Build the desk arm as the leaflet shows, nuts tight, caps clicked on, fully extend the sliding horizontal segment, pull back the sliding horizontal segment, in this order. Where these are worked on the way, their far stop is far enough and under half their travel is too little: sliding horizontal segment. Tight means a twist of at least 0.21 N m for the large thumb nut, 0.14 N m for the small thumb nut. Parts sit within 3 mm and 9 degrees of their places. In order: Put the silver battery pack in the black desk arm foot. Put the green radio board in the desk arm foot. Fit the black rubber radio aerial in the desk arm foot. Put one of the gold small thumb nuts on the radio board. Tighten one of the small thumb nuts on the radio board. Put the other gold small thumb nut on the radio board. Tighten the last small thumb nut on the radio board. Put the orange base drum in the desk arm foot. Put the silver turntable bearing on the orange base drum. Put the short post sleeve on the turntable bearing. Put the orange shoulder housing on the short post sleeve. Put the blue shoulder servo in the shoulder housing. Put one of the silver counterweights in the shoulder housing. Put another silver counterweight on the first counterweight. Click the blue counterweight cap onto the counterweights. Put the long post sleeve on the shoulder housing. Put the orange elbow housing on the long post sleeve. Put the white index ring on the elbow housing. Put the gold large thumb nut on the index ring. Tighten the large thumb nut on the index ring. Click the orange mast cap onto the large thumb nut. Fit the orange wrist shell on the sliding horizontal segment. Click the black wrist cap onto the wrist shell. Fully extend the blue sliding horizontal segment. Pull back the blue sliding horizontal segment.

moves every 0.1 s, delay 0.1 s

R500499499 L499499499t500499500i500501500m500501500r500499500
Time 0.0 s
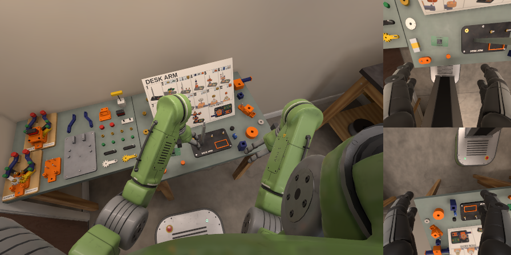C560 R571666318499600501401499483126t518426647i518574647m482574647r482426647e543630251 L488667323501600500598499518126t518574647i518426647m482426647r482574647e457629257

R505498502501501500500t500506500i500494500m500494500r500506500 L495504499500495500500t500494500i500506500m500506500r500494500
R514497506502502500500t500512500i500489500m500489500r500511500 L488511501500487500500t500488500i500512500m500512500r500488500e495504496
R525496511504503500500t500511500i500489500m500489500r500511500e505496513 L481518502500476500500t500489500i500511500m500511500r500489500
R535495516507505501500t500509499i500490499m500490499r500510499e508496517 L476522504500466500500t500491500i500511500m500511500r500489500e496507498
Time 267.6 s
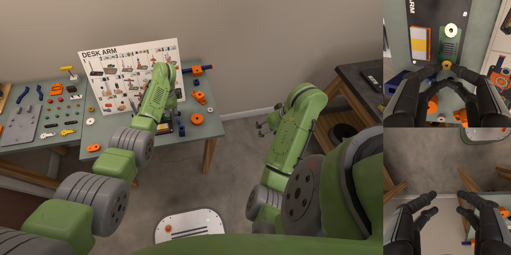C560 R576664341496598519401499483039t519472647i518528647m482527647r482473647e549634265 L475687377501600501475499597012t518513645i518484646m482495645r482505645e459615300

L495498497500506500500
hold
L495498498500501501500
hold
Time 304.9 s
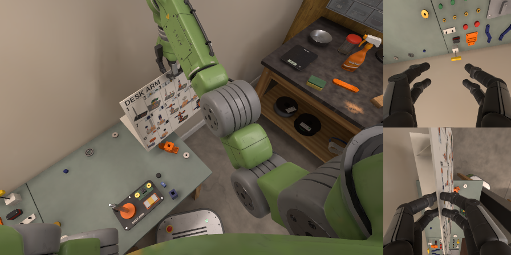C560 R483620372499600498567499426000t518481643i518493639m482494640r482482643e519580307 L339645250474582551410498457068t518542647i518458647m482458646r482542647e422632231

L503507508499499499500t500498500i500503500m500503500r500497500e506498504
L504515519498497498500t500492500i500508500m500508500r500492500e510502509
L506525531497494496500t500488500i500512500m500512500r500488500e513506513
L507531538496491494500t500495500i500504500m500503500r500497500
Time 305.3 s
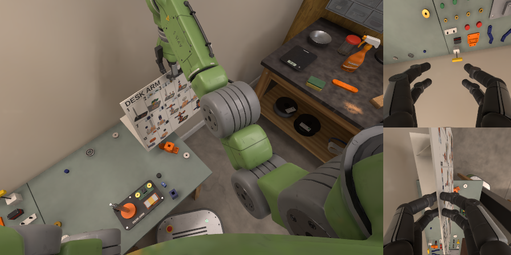C560 R484620372499600498567499426000t518481643i518493639m482494640r482482643e519581307 L340651256474583549411499455058t518537647i518463647m482463647r482537647e425633235

L507534544494489492500t500490497i500514497m500514497r500486497
L507536547493487491500t500497500i500503500m500502500r500498500
L506538547492485491500t500495499i500506499m500506499r500494499
L507539546492483491500t500486497i500519495m500518495r500481495
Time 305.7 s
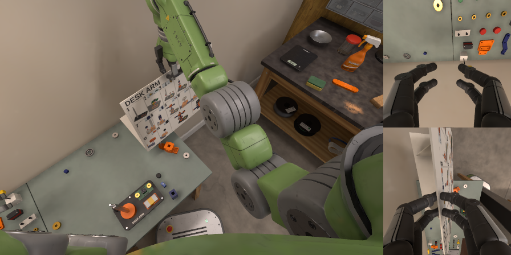C560 R483620372499600498567499426000t518481643i518493639m482494640r482482643e519581306 L342666273478590537420505440039t518528646i518473646m482472646r482528646e428636241

L508539546491483492500t500500501i500499501m500500501r500500501
L508539547491483493500t500505501i500494502
L508539547491483494500
L507539547492484494500
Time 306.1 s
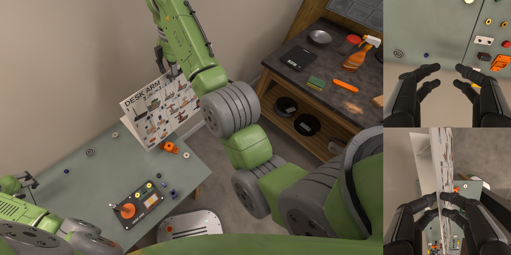C560 R483620372499600498567499426000t518481643i518493639m482494640r482482643e519581306 L345683292482596520437505422036t518527646i518474646m482475646r482525646e425637249

L507537546493486495500
L506534542494488497500
L506527534496491498500
L505519525498494499500
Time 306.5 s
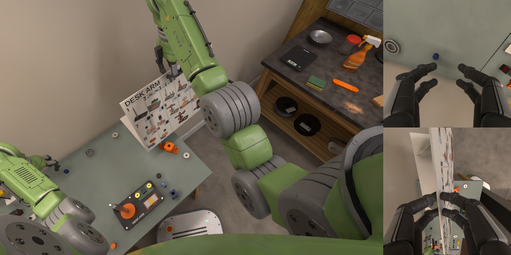C560 R484620371499600498567499426000t518481643i518493639m482494640r482482643e519581306 L347699310486599507453499412040t518528646i518472647m482473647r482528647e419635260

L504509513
hold
hold
hold
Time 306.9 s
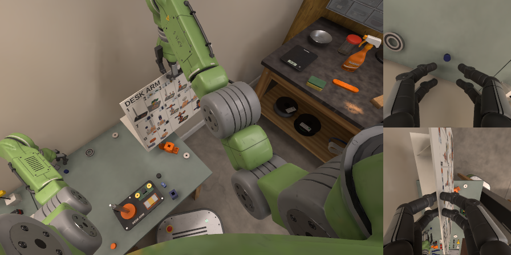C560 R484620371499600498567499426000t518481643i518493639m482494640r482482643e519581306 L348703315487599505456499410040t518528646i518472647m482472647r482528647e418634262

hold
hold
hold
Ri500476481 L502509498
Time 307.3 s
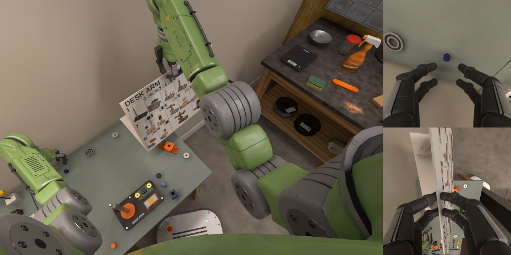C560 R483620371499600498567499426000t518481643i518493639m482494640r482482643e519581306 L348703315487599505456499410040t518528646i518472647m482472647r482528647e418634263

L503519497
L503524497
L502521499
L502513499
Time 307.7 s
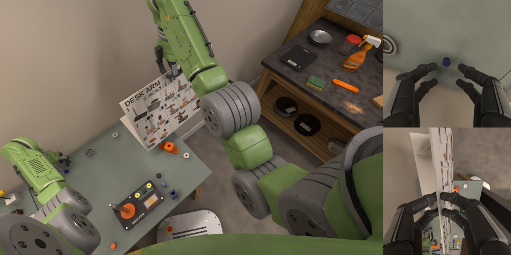C560 R483620371499600498567499426000t518481643i518493639m482494640r482482643e519581306 L349710314487599505456499410040t518528646i518472647m482472647r482528647e417634263

hold
hold
hold
hold
hold
